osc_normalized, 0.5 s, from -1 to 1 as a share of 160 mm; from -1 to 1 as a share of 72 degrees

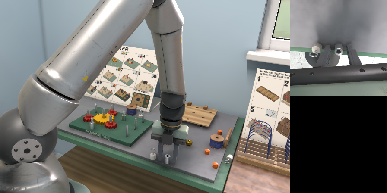R 438 -156 32, 0 0 -100, 17 -98 0, 36. Base. Camera -250 -387 539, 84 40 -38, 44 -89 5

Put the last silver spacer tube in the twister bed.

[0.000, 0.000, -0.002, 0.000, 0.000, 0.000, 1.00, 0.000, 0.000, 0.000]
